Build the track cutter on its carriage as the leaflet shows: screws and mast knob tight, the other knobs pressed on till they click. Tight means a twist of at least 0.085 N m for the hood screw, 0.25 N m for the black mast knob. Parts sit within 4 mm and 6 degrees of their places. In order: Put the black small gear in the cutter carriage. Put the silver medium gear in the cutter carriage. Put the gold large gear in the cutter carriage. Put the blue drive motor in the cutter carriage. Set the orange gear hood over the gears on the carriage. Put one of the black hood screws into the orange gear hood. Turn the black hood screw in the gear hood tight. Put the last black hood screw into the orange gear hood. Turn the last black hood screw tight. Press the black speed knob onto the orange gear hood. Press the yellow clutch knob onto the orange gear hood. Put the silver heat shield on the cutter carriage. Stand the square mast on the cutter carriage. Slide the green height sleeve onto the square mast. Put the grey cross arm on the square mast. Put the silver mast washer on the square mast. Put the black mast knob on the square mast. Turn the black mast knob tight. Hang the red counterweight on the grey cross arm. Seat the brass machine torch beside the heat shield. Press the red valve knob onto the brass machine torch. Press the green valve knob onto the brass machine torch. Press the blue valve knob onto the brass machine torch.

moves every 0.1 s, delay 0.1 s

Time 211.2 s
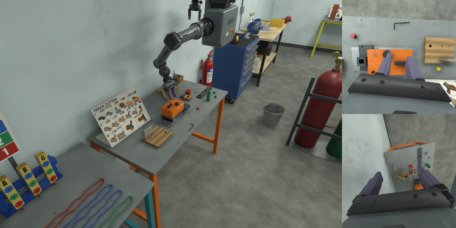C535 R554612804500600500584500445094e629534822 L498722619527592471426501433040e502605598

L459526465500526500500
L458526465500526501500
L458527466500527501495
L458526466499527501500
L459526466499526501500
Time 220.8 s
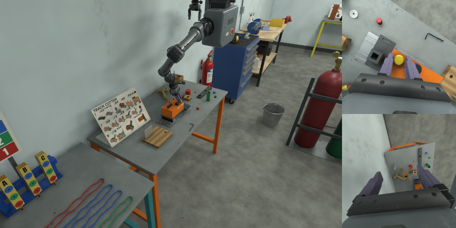C535 R554612804500600500584500445094e629534822 L517738641539592491478500403033e506622598

hold
L500497500
L500492500
L500485500
L500479500
L499476504
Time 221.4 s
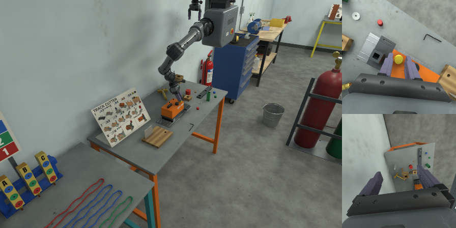C535 R554612804500600500584500445094e629534822 L517733641539592491478500403033e505618598

L497475511
L495480522
L492486532
L491491542
L489495547e490543523
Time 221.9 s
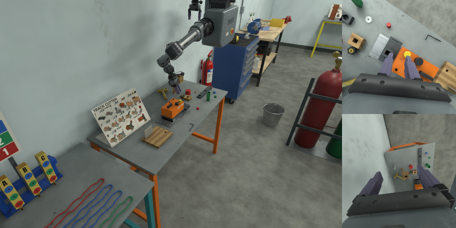C535 R554612804501600500584499445094e629534822 L514722654539592491478500403033e504622601

L490498544e480527528
L491498537e476513528
L492498532e476505526
L491497538e474505532
L488496548e470504541
